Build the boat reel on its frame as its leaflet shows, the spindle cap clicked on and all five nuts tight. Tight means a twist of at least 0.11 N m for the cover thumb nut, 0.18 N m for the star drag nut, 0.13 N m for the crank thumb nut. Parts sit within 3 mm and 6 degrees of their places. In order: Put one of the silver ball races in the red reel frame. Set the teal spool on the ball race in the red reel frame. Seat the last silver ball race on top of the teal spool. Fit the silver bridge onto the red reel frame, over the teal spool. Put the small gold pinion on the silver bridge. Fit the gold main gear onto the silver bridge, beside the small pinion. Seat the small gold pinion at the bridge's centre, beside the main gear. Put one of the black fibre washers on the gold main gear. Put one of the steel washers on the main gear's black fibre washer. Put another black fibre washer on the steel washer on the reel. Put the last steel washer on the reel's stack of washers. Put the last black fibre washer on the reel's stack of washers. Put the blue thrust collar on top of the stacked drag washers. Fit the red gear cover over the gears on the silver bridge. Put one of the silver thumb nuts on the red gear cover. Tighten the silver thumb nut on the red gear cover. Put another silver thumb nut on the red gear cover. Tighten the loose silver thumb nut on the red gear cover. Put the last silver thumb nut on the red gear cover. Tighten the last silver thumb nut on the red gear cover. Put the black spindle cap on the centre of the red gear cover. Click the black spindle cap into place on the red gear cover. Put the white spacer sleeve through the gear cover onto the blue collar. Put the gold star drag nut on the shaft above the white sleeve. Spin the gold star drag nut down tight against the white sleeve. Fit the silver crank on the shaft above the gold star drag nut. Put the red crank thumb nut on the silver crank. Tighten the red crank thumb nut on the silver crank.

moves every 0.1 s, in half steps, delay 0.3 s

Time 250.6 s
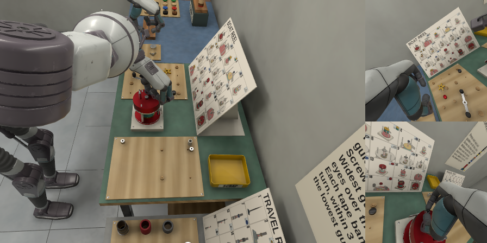C551 R489656398500600500581500441001t524542632i527573634m508554590e453554310 L474634474500600499400500493013t524465634i526419635m509446593e362571551

R500500502502586500500t502516493i502486493m500500496
R500502504500606502500t502515493i502487493m500500496e501560564
R498502504500602502500t501511495i501491495m500500498
R498502502500566502500t501504499i501497499m500500501
R500502500500526502500t501500500i501500500m500500503
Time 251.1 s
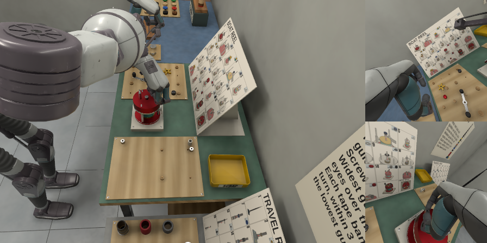C551 R488655398501600501550500414000t524543633i527573634m508554584e453559316 L474634474500600500400500493013t524465634i526419635m509446593e362571551

Rt500499500i500501500
Ri500501500m500500501
Rt500499500i500501500
Rt500498499i500503500
Rt501497499i500504500
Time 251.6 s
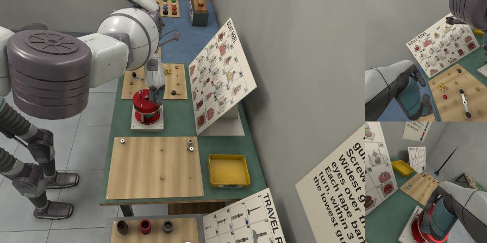C551 R488655398500600500513500401003t524541633i527574635m508554586e453567324 L474634474500600500400500493013t524465634i526419635m509446593e362571551

Ri500503500
hold
R500500500500492500500t500500501
R502500500500456500500i499500500m500500503e504470480
R504498498500416498500
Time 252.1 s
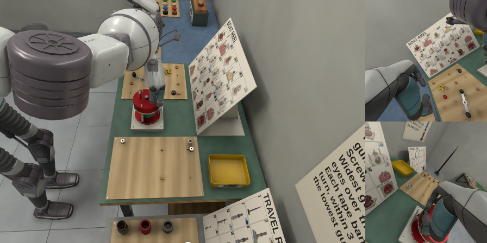C551 R488655398500600500514500401007t525538632i527577634m508554586e453567324 L474634474500600499400500493013t524465634i526419635m509446593e362571551

R502498496500396498500i499501501m500500503e501438438
R500500496500398500500m500500503
R500498498500434500500t499500500m500500503
R500500498502474500500m500500503
Rm500500502
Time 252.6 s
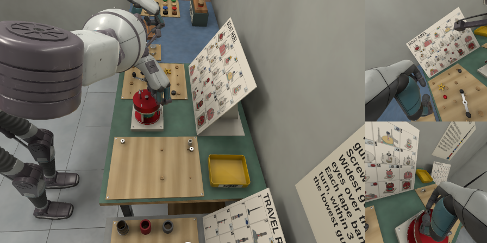C551 R489656398500600499567499426007t525538633i526578635m508554589e453558316 L474634474500600499400500493013t524465634i526419635m509446593e362571551

Rt500502500i500499500m500500502
Rt500505500i500495500
hold
Rt500499500i500501500
Rt501503498i501498498m500500499
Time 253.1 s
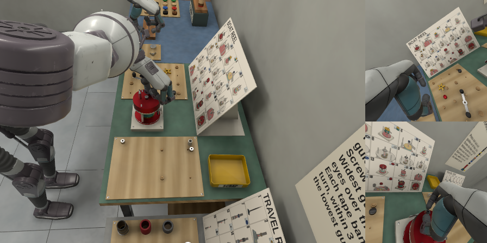C551 R489655398500600500581500441006t524539633i526578635m508554592e453554310 L474634475500600499400500493013t524465634i526419635m509446593e362571551

Rt501510495i502491495m500500496
Rt502518491i503484491
Rt502518491i502485492m500500496
R500498500500508500500t503519491i503484492m500500496e502498508
R500500500500546500500t502518492m500500496e504518534
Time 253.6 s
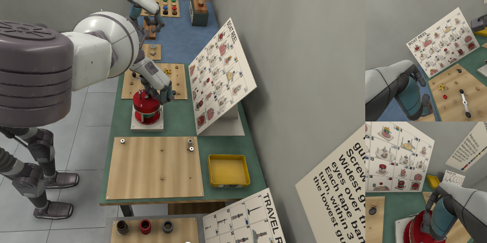C551 R489656398500600500581500441001t524542632i527573633m509554590e452554310 L474634474500600499400500493013t524465634i526419635m509446593e362571551

R500500502502586500500t502517492i503485493m500500496
R498502504502606502500t502515492i502488493m500500496e501558564
R498502504500602502500t502511495i501491495m500500498
R500502502498566502500t501504498i501497498m500500501
R500502500t500499500i501500500m500500503
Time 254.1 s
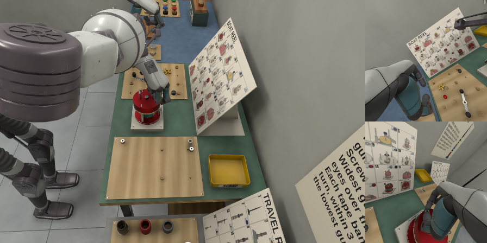C551 R488655398501600500559500419000t524543633i528572634m509554585e453559316 L474634474500600500400500493013t524465634i526419635m509446593e362571551

Ri500501500
Rm500500501
Rt500499500i499501500
Rt501497500i500503500
Ri500504500
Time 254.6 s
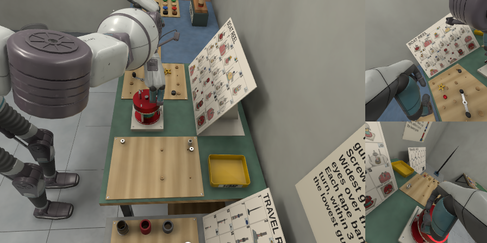C551 R488655398500600499514499401003t524541633i528573634m509554586e453567324 L474634474500600500400500493013t524465634i526419635m509446593e362571551

Ri500503500
Rt500498500i500501500
Rt500499500m500500501
Rt499500500i499501501m500500504
Rt500501500m500500505
Rm500500505
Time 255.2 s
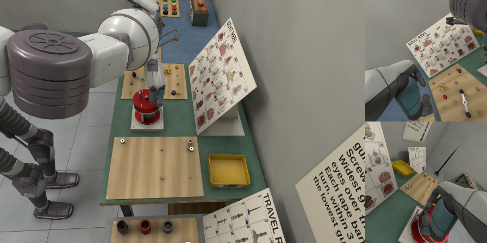C551 R488655398500600499514499401008t524538633i528577634m509554586e453567324 L474634474500600499400500493013t524465634i526419635m509446593e362571551

hold
R500500500500494500500
R502500498502456500500e504474476
R504500498502416500500i499501500
R502500496500394500500e501440438
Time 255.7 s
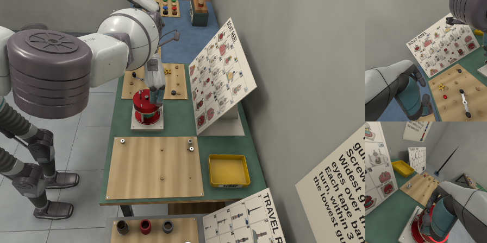C551 R488655398500600499514499401007t524538633i527578635m509554591e453567324 L474634474500600499400500493013t524465634i526419635m509446593e362571551

R500500496500398500500
R500498498500434500500
R500500500502474500500
R500500502m500500501
Rt500501500i500499500
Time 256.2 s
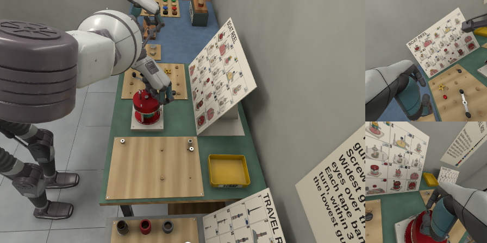C551 R489655398500600499574500432008t524538633i526579635m509554592e453556313 L474634474500600499400500493013t524465634i526419635m509446593e362571551

Rt500505500i501496500
hold
Ri501496500
Rt500500499i500499499
Rt501507496i501494496m500500497
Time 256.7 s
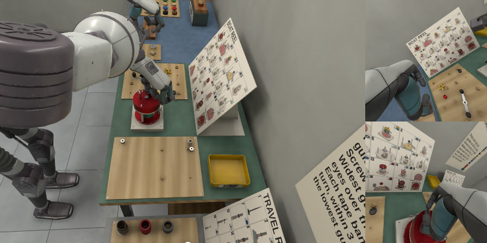C551 R489655398500600500581500441004t524540633i527576635m509554592e453555310 L474634474500600499400500493013t524465634i526419635m509446593e362571551

Rt501514492i502487492m500499496
Rt502518491i503484492
R500500500500508500500m500500496e502496508
R500500500500544500500t502518491i503484492m500500496e504516534
R500500502502586502500t502518492i502485492m500500496
R498502504502606502500t502516493i502487493m500500496e501560564
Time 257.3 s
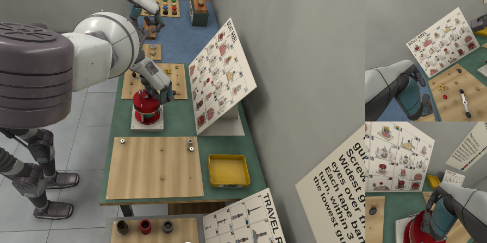C551 R489656398500600500581500441000t524543632i527573633m509553589e452555310 L474634474500600499400500493013t524465634i526419635m509446593e362571551

R498502504500602502500t501511495i502491495m500500498
R498502502498566502500t501504498i501496498m500500501
Rt500499500i499500500
Rm500500502
Rt500499500i500501500
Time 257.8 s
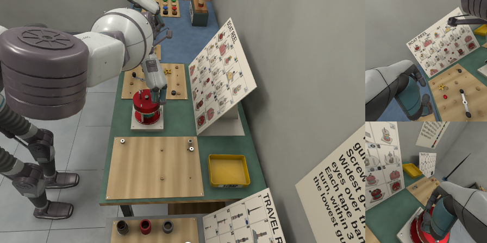C551 R488655398500600501525501403000t524543633i528573634m509554583e453565321 L474634475500600500400500493013t524465634i526419635m509446593e362571551

Ri500501500
Rt501498500i500503500
Rt500497500i499503500
Rt500497499i499503500
Rt500499499
R500500500500494500500t500501500i500502500
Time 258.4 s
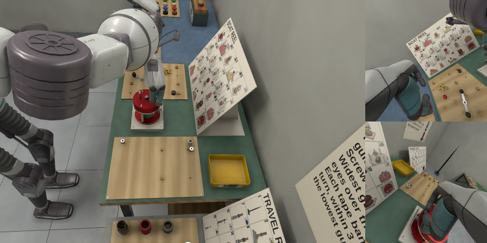C551 R488656398500600500514500401003t525540633i527574634m509554585e452567324 L474634474500600499400500493013t524465634i526419635m509446593e362571551

R502500498500456500500e504472478
R504500498500416500500i500501500
R504498498500394498500e501438438
R502498496502398500500i500500501m500500504
R500498496502434500500t500499501
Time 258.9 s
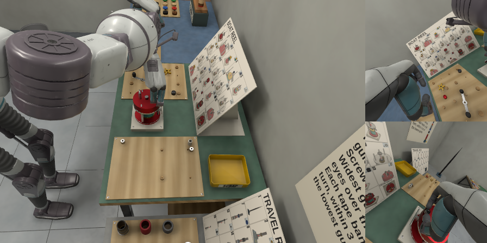C551 R488656398499600500526500404006t525539632i527577634m509554585e453565322 L474634474500600499400500493013t524465634i526419635m509446593e362571551

R498500498
hold
Rt500501500i500499500m500501504
R502500500500500500500t499505500i500496500
hold
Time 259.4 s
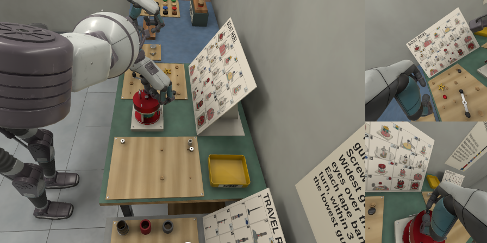C551 R489656397500600500581500441007t525539633i527578635m509553589e452555310 L474634474500600500400500493013t524465634i526419635m509446593e362571551

Ri500496500
R500500500t501503498i501497499m500500499
Rt502510494i502492495m500500496
R500500500500508500500t502516491i503486492e502498506
R500500500502544500500i502487493m500500496e504516532
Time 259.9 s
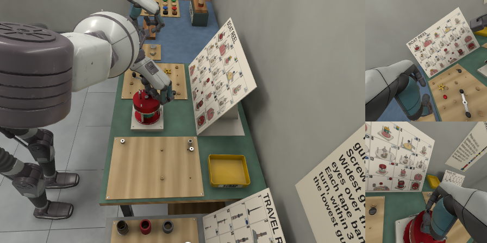C551 R489655398500600500581500441003t524541634i527574635m509554593e452555310 L474634474500600499400500493013t524465634i526419635m509446593e362571551

R500498502502584500500t501515493i502486493m500500496
R500498502500606500500t501514494i502487494m500500496e501558566
R498500502498604502500t502510496i502491496m500500498
R498500500498566502500t501504498i500497498m500500501
Rt501500499i500500499m500500503
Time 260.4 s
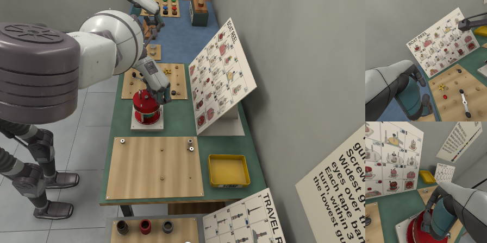C551 R488656398500600501559501419000t524543632i527572634m509555588e453559315 L474634474500600500400500493013t524465634i526419635m509446593e362571551

Rt501499499i500501499
R498500498500502502500i500502500
Rt501500499
R500500500500500500500t500499499i499503500
hold
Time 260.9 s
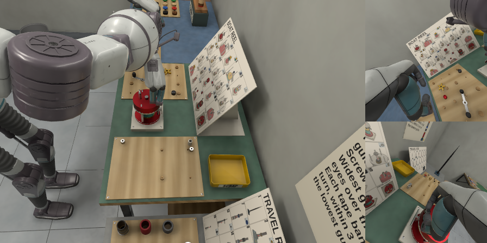C551 R488656398500600500514500401002t524541632i527573634m509554588e452567323 L474634474500600500400500493013t524465634i526419635m509446593e362571551

Rt500499500
hold
R500500500500494500500
R502500500500456500500e506470480
R504500498500414500500
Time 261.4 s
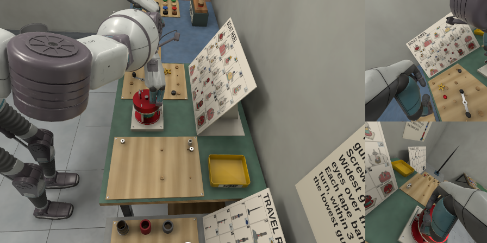C551 R488656398500600500514500401006t524539632i527576634m509555588e452568323 L474634474500600499400500493013t524465634i526419635m509446593e362571551

R504498496500394500500t500501500e501438438
R502498496500398500500m500500501
R500496498502434498500i500501501
Rm500500501
R500500502502496500500
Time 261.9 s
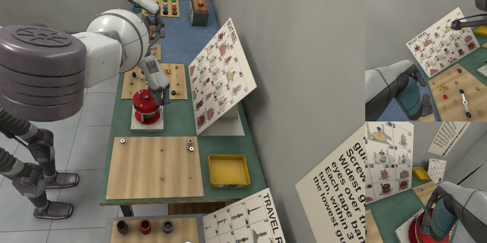C551 R489656398499600499560500420006t524539632i527576634m509555588e453559316 L474634475500600499400500493013t524465634i526419635m509446593e362571551

R502500502t500501501i500499501m500500504
Rt500504501i500496500
Rt500501501i500498500
Rt501504498i501496498m500500499
Rt501510495i502492495m500499496
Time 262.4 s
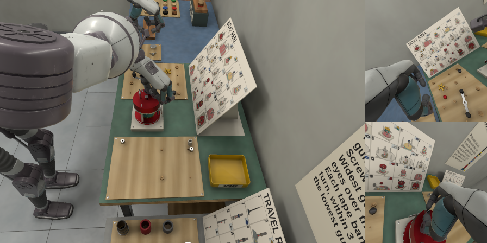C551 R489656398500600500581500441005t524540632i527577635m509554590e452555309 L474634474500600499400500493013t524465634i526419635m509446593e362571551

Ri502491495
R502500500500508500500t501510496i501492497m500500496e502498508
R500500500500546500500t501511496i501491496m500500496e504518534
R500500502500586500500t502512495i502490496m500500496
R498502502500606502500t502513494i502489495m500500496e501558564
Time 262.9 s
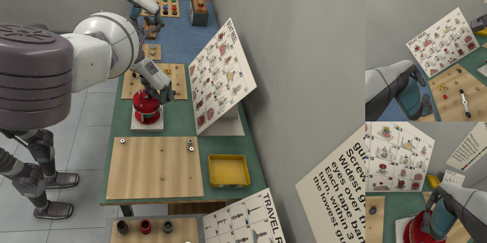C551 R489656398500600500581500441001t524543632i527573634m509554590e452555309 L474634474500600499400500493013t524465634i526419635m509446593e362571551

R498502502500602502500t501510495i501492496
R498502502498566502500t501503499i500497499m500500501
Rt500499500i500500499m500500503
R500502500500504500500i500501500
Rt500499500i500501500m500500501
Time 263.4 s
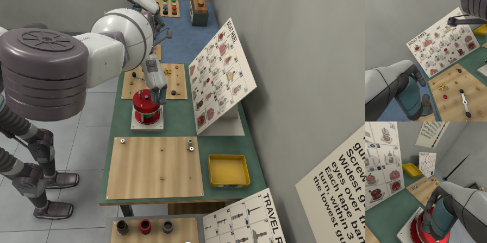C551 R488655398500600501533501405000t524543633i527573635m509554584e453565321 L474634475500600500400500493013t524465634i526419635m509446593e362571551

Rt500499500i500502500
Rt500498500i499503500
Rt500498500i499503500
Rt500498500i499503500
hold
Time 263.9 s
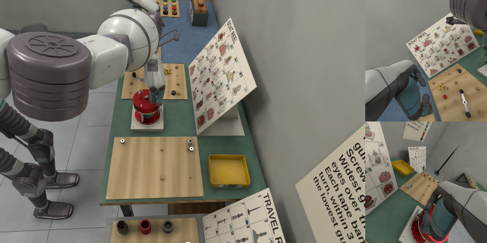C551 R488656399500600500514500401004t524540633i527575634m509554587e452568323 L474634474500600499400500493013t524465634i526419635m509446593e362571551

R500500500500492500500
R502500498500456500500t500501500e504470478
R502500498500416500500
R502498496500394500500i500500501e501440438
R502498496500398500500t500499500m500500503
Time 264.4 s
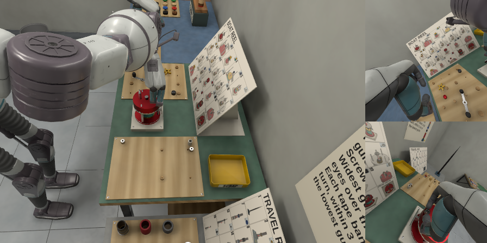C551 R488656399500600500519500402007t524538633i526578634m509554586e452568323 L474634474500600499400500493013t524465634i526419635m509446593e362571551

R500498496502434500500
R500500498502474500500m500500502e498484478
Rm500500502
Rt500502500i500499500m500501504
Rt500505500i500496500
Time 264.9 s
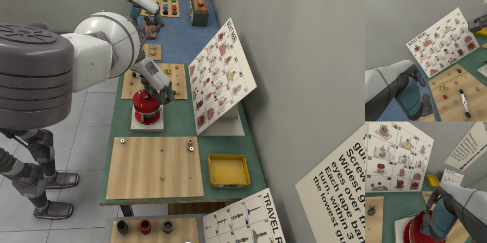C551 R488656397499600500581500441007t524538633i526578635m509554589e452556310 L474634474500600499400500493013t524465634i526419635m509446593e362571551

hold
Ri500496500
Rt501503498i501498498m500500499
Rt501509495i501492495m500499496
Rt502515492i503487492
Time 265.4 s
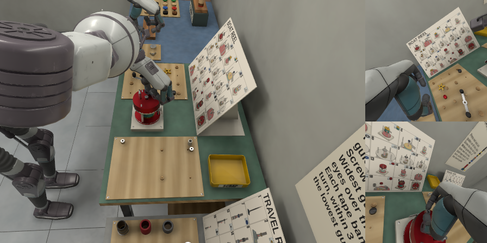C551 R489656398499600500581500441003t524541633i527575635m509555593e453555310 L474634474500600499400500493013t524465634i526419635m509446593e362571551

Rt502516492i503487493m500500496
R500498500500508500500i503486493m500500496
R500498502502546500500t502517492i502485493m500500496
R500500502502586500500m500500496e504546556
R500500504500606502500t502515493i502487493m500500496
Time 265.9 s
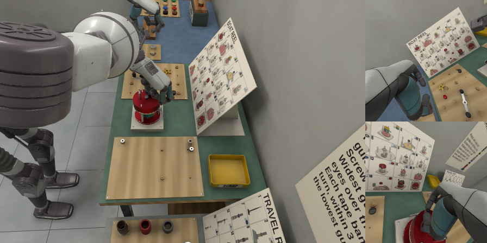C551 R489656398500600500580500441000t524543632i528573634m509554588e452555310 L474634474500600499400500493013t524465634i526419635m509446593e362571551

R498500504500602502500t501511495i502491495m500500498e497554560
R498502502500564502500t501504498i501497498m500500501
R500502500500524500500t501500500i499500500m500500503
Rt500499500i499501500
Rm500500501
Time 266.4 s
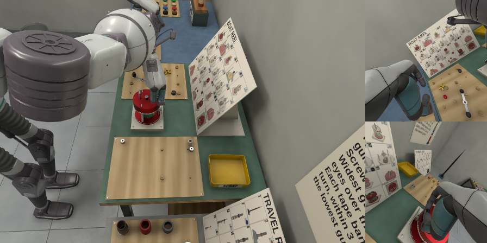C551 R488655399500600501518501402000t524543633i528573635m509554583e453566321 L474634475500600499400500493013t524465634i526419635m509446593e362571551

R500500500500500502500t501499500i500501500
Rt501498500i500503500
Rt501497499
Ri499503499
Rt500499500
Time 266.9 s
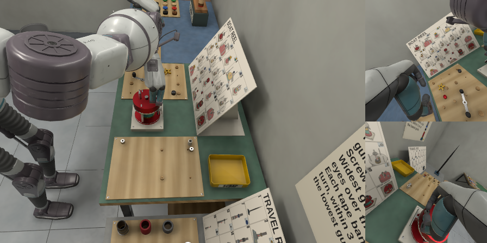C551 R488655398500600500514501401003t524540633i527574635m509554586e452567323 L474634474500600499400500493013t524465634i526419635m509446593e362571551

Ri500501500m500500501
Ri500501501m500500504
Rm500500505
Rm500500505
Rt499500500
hold
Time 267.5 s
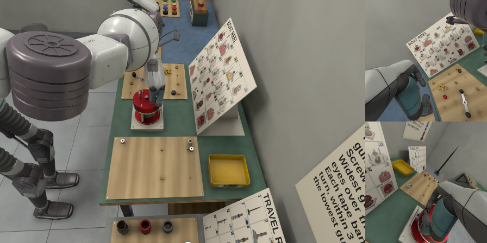C551 R488655398500600501514501401007t525538633i526578634m509554587e452567323 L474634474500600499400500493013t524465634i526419635m509446593e362571551

R500502500i499500501
R502502500498492498500
R502502498498456498500i499501501
R502500498500416500500e506452456
R504500496500394500500
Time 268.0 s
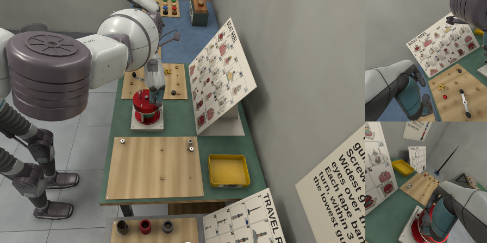C551 R488655398500600500514500401007t524538633i526578635m509554592e452567323 L474634474500600499400500493013t524465634i526419635m509446593e362571551

R504500496500396500500e497442430
R500498498502434500500
R498498498502476500500
hold
R502500502t500501501i500498500m500500501
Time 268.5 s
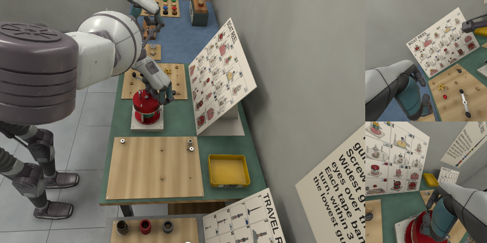C551 R489656398500600499578499438008t524538633i526579635m509554592e453557313 L474634474500600499400500493013t524465634i526419635m509446593e362571551

Rt500505501i501495500
Ri501495500
Rt500504500i500496500
Rt500501499i500499499
Rt501507495i501493495m500500497
